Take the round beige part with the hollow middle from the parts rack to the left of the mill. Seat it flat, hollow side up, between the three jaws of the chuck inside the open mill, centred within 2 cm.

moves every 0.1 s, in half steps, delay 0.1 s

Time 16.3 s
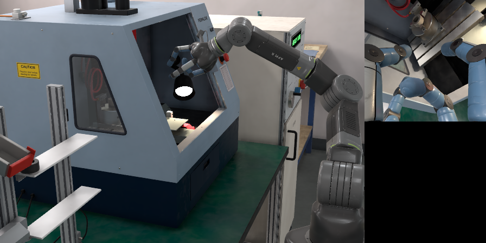C518 R496590655423557528554582481001t500463647i541500647m500479594r459500646e622601625

hold
hold
hold
hold
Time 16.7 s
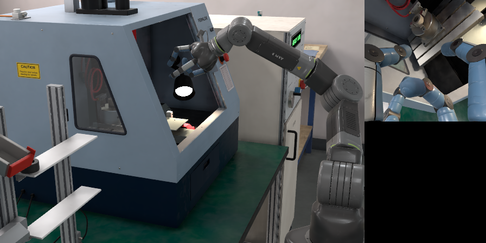C518 R496590655423557528554582481001t500463647i541500647m500479594r459500646e622601625

hold
hold
hold
hold
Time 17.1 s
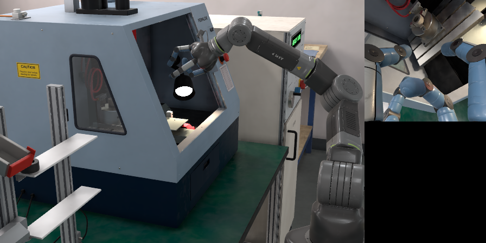C518 R496590655423557528554582481001t500463647i541500647m500479594r459500646e622601625

done
